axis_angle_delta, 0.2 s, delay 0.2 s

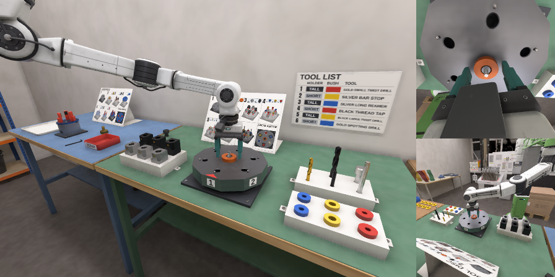R 522 -597 98, 0 0 -100, 3 -100 0, 71. Base. Camera -125 -709 415, 90 26 -36, 27 -96 -4

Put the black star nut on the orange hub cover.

position: 3.6 4.3 5.1; rotation: 0.12 -0.98 0.16 0.1; gripper: 5.4
base: 0.0 0.0 0.0
